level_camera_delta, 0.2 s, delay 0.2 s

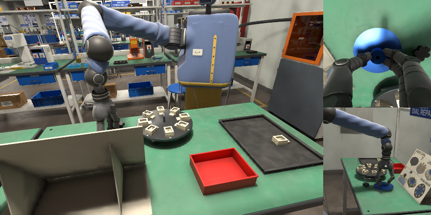R -239 431 587, 0 100 0, 17 0 99, 27, tips 0 -25 175, 15 25 178, -15 25 178. Camera 473, -2 46 89, 100 4 0

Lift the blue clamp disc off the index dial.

R501504500500500500485t500524490i500480493m500481493
